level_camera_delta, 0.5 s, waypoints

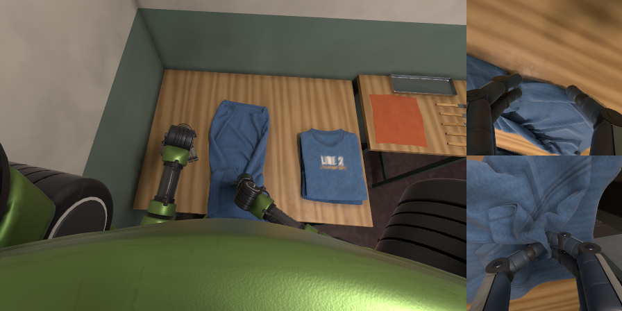R 31 928 169, -11 99 -8, -11 -9 -99, 0, tips 0 -6 142, 12 8 145, -12 7 145. L -176 824 331, 3 100 -6, -27 6 96, 62, tips 0 41 146, 12 -39 146, -12 -39 147. Base. Camera 977, 0 94 35, 100 0 0

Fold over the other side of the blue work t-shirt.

R505504516499510499500t500519489i500484492m500484492 L500500500500500500501t500500500i500500500m500500500 B500500500
